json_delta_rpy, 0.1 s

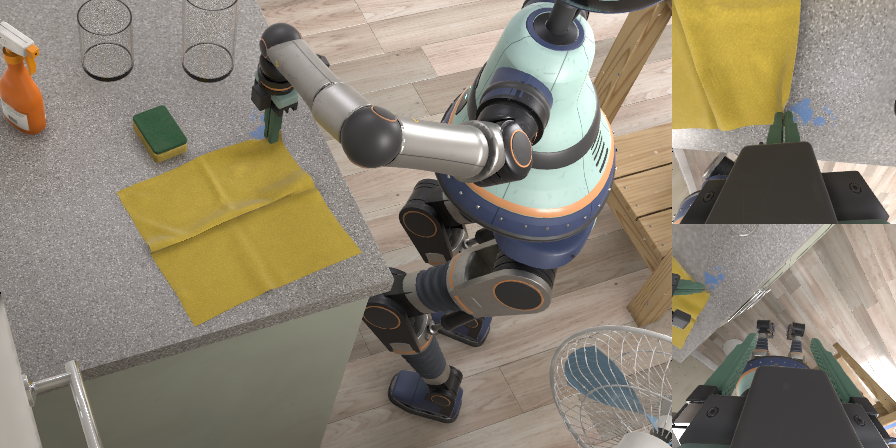R 383 -5 1155, 0 0 -100, 0 -100 0, 80. L 434 248 943, -2 1 -100, 83 -56 -2, 2. Camera 61 1343 2359, 11 -56 -82, -91 -38 14

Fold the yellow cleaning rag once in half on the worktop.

{"left": {"position": {"x": -9.2, "y": 6.7, "z": 13.1}, "rotation": {"roll": -0.1, "pitch": -0.1, "yaw": -0.3}, "grip": 0.00}}
